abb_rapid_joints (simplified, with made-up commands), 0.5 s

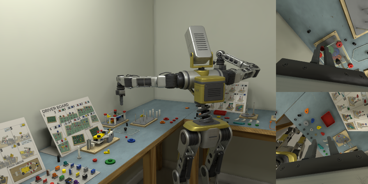R joints 100 75 -71 112 -76 115 18, 353 -352 321, 0 0 -100, 38 -92 0, 33. L joints 84 54 -85 56 -93 88 90, 529 462 140, 0 0 -100, -100 3 0, 13. Torso joints 447. Base. Camera -1502 876 629, 95 -26 -19, -27 -96 -2
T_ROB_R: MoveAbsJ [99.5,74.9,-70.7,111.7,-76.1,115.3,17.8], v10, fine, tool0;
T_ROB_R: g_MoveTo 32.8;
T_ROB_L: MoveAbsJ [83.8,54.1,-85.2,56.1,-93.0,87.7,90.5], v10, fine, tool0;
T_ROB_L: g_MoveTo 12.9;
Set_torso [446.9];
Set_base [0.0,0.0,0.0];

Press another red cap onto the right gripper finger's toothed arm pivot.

T_ROB_R: MoveAbsJ [99.5,74.7,-70.7,111.7,-76.1,115.2,18.0], v150, fine, tool0;
T_ROB_L: MoveAbsJ [83.7,54.2,-85.2,56.0,-93.1,87.7,90.7], v400, fine, tool0;
T_ROB_L: g_MoveTo 0.0;
Set_base [-40.1,-3.5,10.3];
